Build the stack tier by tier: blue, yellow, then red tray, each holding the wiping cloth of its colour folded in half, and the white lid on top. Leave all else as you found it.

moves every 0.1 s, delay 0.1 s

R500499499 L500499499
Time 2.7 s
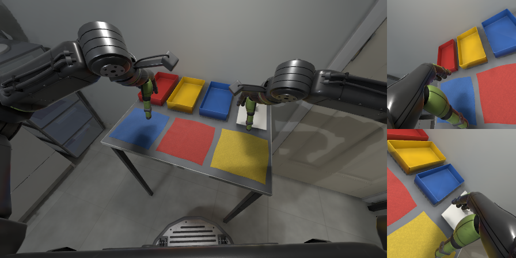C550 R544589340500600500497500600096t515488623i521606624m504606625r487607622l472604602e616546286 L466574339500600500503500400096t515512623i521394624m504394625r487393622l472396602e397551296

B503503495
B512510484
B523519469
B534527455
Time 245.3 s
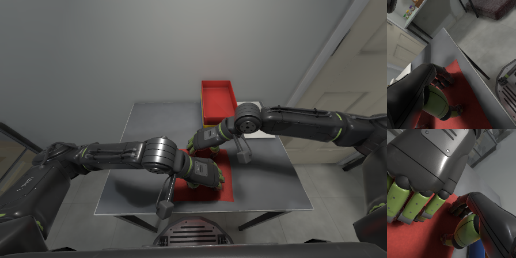C550 R509618316500600507400500502049t515515625i521580625m504579625r488580621l472581609e605563296 L508618288501600507400501501050t515486625i521421625m504421625r488421622l472418609e411589294

Rt500505500i500495500m500495500r500495500l500496500 Lt500495500i500505500m500505500r500506500l500506500
Ri500495500m500495500r500495500l500496500 L499502499t500495500i500505500m500505500r500506500l500506500
Rt500506499i500495500m500495500r500495500l500496500 Lt500494500i500505500m500505500r500506500l500506500
Rt500507499i500495500m500495500r500495500l500496500 L499501499t500493500i500506500m500505500r500506500l500505500
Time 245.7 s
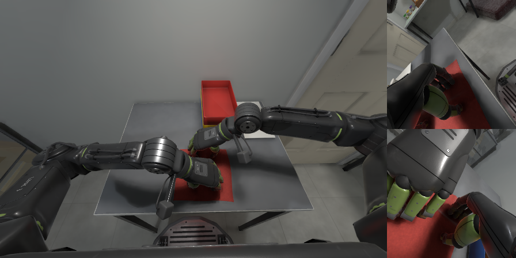C550 R509618316500600507400500502040t515516625i521572625m504571625r488572621l472575609e605563296 L508618288501600507400501501043t515484625i521424626m504428625r488429622l472428609e411589294

Rt500502499i500495500m500495500r500495500l500495500 Lm500505500r500506500l500505500
Ri500495500m500495500r500495500l500495500 Lt501499499i500506499m500505500r500506500l500505500
Ri500494500m500495500r500495500l500495500 Li500507499m500505500r500506500l500505500
Ri500493499m500495500r500495500l500495500 Lm500505500r500506500l500505500
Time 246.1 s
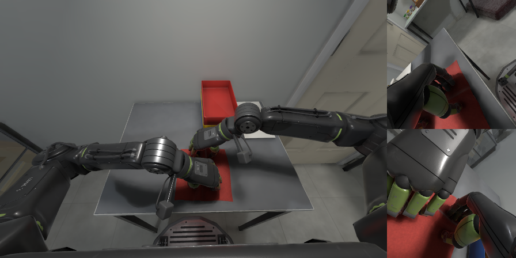C550 R509618316499600507400499502032t515520624i521569626m504565625r488566621l472570609e605563296 L508618288501600507400501501035t514481625i521427626m504435625r488437622l472434609e411589294

Ri500493499m500495500r500495500l500494500 Li500505500m500505500r500506499l500505500
Ri500492499m500495500r500495500l500494500 Li500505500m500505500r500506499l500505500
Rm500495500r500495500l500494500 Li500505500m500505500r500506500l500505500
Ri500493500m500495500r500495500l500494500 Li500504500m500505500l500505500
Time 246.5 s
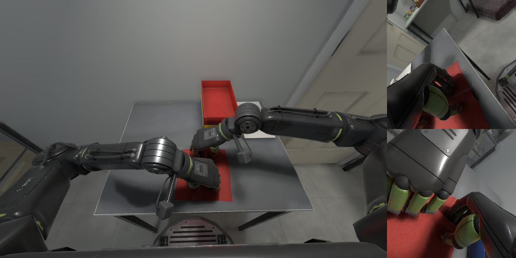C550 R508618316499600507400499502028t515519624i521565626m504559625r488560621l472563609e605563296 L508618288501600507400501501031t515481624i521430626m504441625r488444621l472440609e411589294

Ri500492499m500495500r500495500l500494500 Li500502500m500505500r500505500l500505500
Ri500492499m500495500r500495500l501494500 Lm500505500r500506500l500505500
Ri500490499m500495500r500495500l501494500 Lm500505500l500505500
Rm500495500r500495500l500494500 Li500502499m500506500l500505500
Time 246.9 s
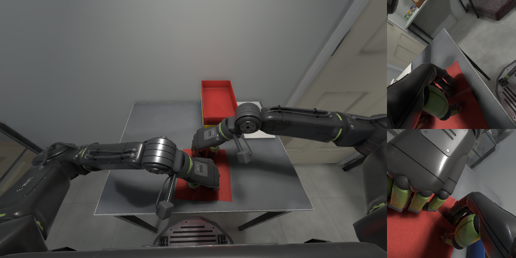C550 R508618316499600507400499502023t515519624i521560626m504553626r488554622l472555610e605563296 L508618288501600507400501501028t515481624i521430626m504447626r487450622l472446609e411589294

Ri500491499m500495500r500495500 Lt500496500i500504499m500503499r500499500l500502500
Rt500507500i499493498m500499499r500496500 Lt500489499i500508498r500494500l501496500
Rt501515498i499489496m500498498 Lt501483498i500511498m500502498
Rt501521497i498486495m500496498 Lt501481496i499514497m500503498r500497500
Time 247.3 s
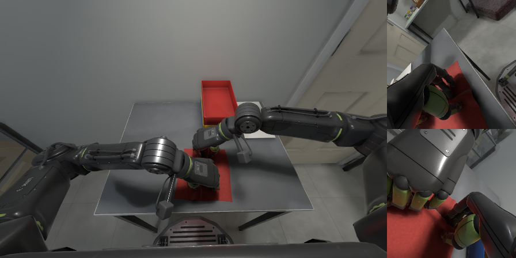C550 R508617316499600507400499502017t515520624i522556627m504548625r488548622l472550610e605563296 L508618288501600507400501501022t515478624i521430626m504452625r487451622l472450609e411589294

Rt501518496i499488496m500495499 Lt501485496i499511497m500504498r500501500l500501500
Rt501512497i499491497m500495499 Lt501490497i500509498m500505499r500503500l499503500
Rt501512497i500491497 Lr500503500
Rt501513496i499491496 Lt500495499i500503500m501505499r500503500l500503500
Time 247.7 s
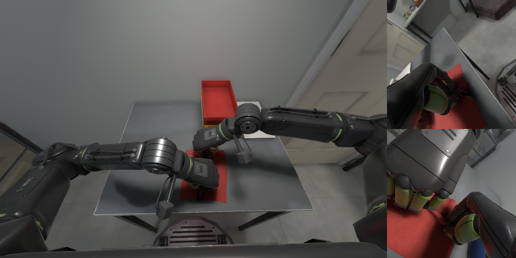C550 R509618316499600507400499502000t516533623i520548625m504545625r488547622l472549610e605563296 L508618288501600507400501501000t516461621i520444623m504453624r487449622l473447609e411589294

Ri499491496 Lt500493498i500504499r500503500l500503500
Rt501514496i499491496m501497498 Lt500492498
Rt501514496 Li500504499
hold
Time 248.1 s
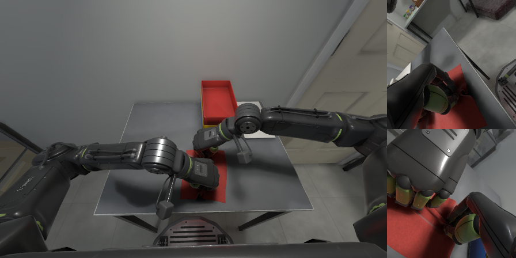C550 R509618316499600507400499502000t516533623i521547625m503545625r488547622l472549610e605563296 L508618288501600507400501501000t517461622i521446623m504454625r487453622l472451609e411589294

Lt500491497i499505499
Rt500514496i497491496
hold
hold
hold
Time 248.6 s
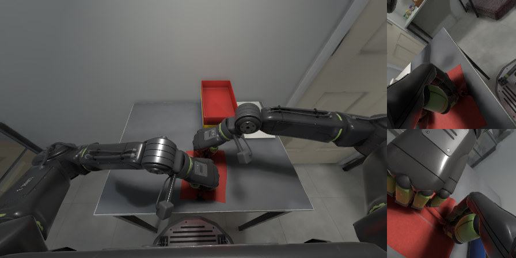C550 R509618316499600507400499502000t516534623i522547625m504545625r488547622l472549610e605563296 L508618288501600507400501501000t516461622i520447624m504454625r487453622l472451609e411589294

hold
R499499499
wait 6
R500498499 L499498499
R500496499 L499496498
R499494500 L500495499
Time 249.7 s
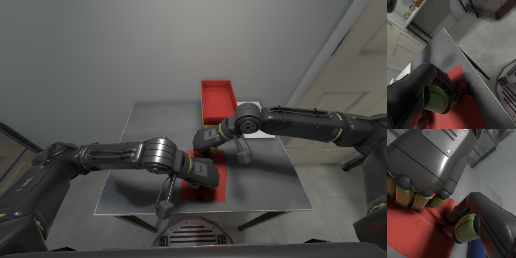C550 R509618316499600506400499502000t516534623i521548625m504545625r488547622l472549610e605563296 L508618288501600507400500501000t516461622i520447624m504454625r487453622l472451609e411589294

R499493500 L500493499
R500491499 L500492499
R500490499 L500491499
R500489500 L500489498
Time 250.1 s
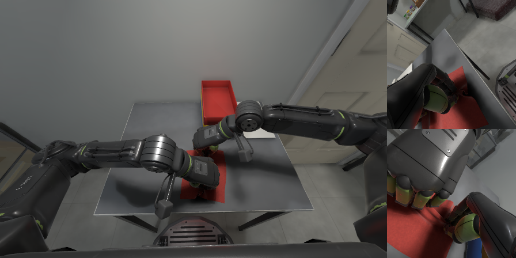C550 R509615316500600506400499502000t516534623i521548625m504545624r488547622l472549610e606562296 L508615288501600507400500501000t516461622i520447624m504454625r487453622l472451609e411588295

R500488500 L499488498
R500487499 L499487499
R500486499 L500486499
R500485499 L500485499
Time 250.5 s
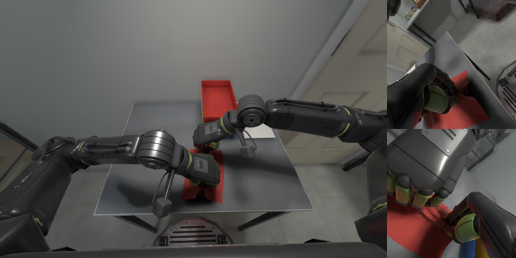C550 R509610316499600507400499502000t516534623i521548625m504545624r488547622l472549610e606560296 L508611288501600507400501501000t516461622i520447624m504454625r487453622l472451609e412585297

R499486500 L500486499
R499489500 L500489499
R500492500 L500491499
R500495499
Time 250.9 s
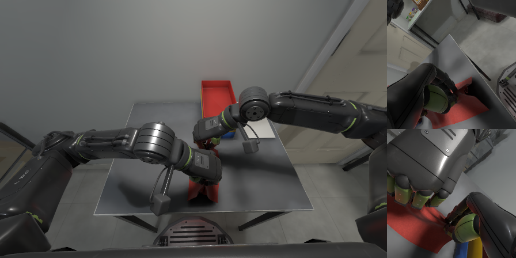C550 R509605316499600507400499502000t516535623i521548625m504545624r488547622l472549610e606558296 L508605288501600507400501501000t516461622i520447624m504454625r487453622l472451609e414582299

hold
hold
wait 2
R497496500 L497496500
R494493500 L495493500
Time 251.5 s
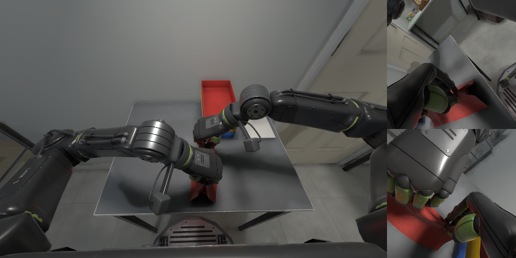C550 R509604316499600507400499502000t516535623i521548625m504545624r488547622l472549610e606557296 L508604288501600507400501501000t516461622i520447624m504454625r487453622l472451609e414582299

R490489500501499500500 L492489500
R487486501 L490485501
R486483502 L489483503
R487483504 L489484504500500501500
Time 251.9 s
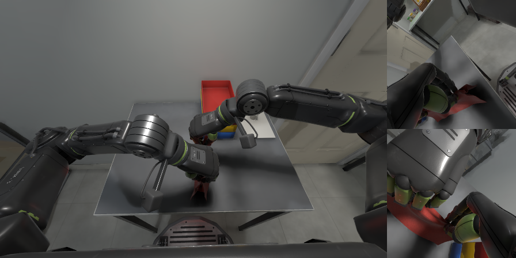C550 R505600316499600507400499501000t516535623i521548625m504545624r488547622l472549610e603555299 L505600288501600507400501501000t516461622i520447624m504454625r487453622l472451609e411579299

R488484506500499500500 L491485506
R489485507e488489509 L494485508
R491485510501499500500 L494485510
R492485512 L493485512500499500500
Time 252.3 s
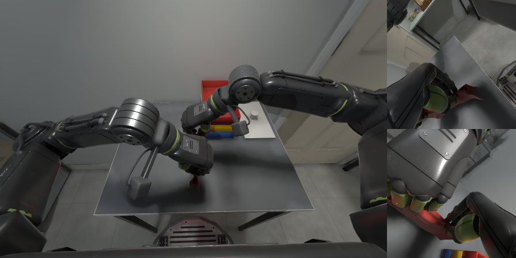C550 R500593319499600507400499500000t516535623i521548625m504545624r488547622l472549610e598551303 L501593291500600507400500501000t516461622i520447624m504454625r487453622l472451609e409574300

R491485514502500500500 L493486515
R491487515 L493487516
R491487516501499500500 L492486517500499500500
R492488516501499500500 L492487518
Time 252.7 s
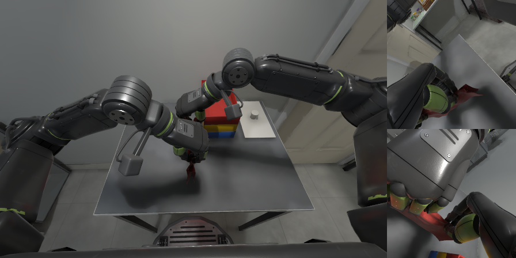C550 R496587325500600509400500500000t516535623i521548625m504545624r488547622l472549610e593548306 L498587298500600507400500500000t516461622i520447624m504454625r487453622l472451609e406570300

R492490516 L493490518
R492492516502500500500 L493492518
R494493517 L494493518
R495494518502499500500 L495494518500499500500
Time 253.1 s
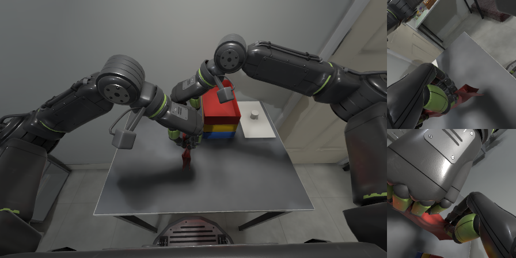C550 R493583333500599510400500499000t516535623i521548625m504545624r488547622l472549610e588547308 L495583306500600507400500499000t516461622i520447624m504454625r487453622l472451609e404568299

R496494519 L496495518
R496495520502500500500 L498495519
R498496520502500500500 L500496519
R500496519e492497503 L501496519
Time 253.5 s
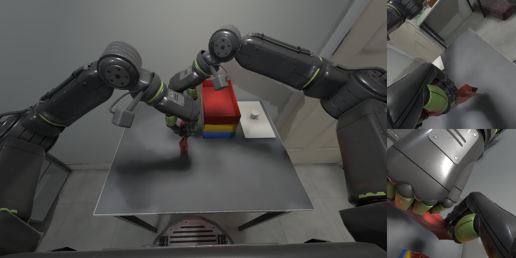C550 R491581342500599512400500498000t516535623i521548625m504545624r488547622l472549610e583546310 L493581314500600507400500498000t516461622i520447624m504454625r487453622l472451609e404566299

R501496520501500500500 L501497520501499500500
R502497521502499500500 L501497521
R502499521502499500500 L501498521
R501497520 L501497522
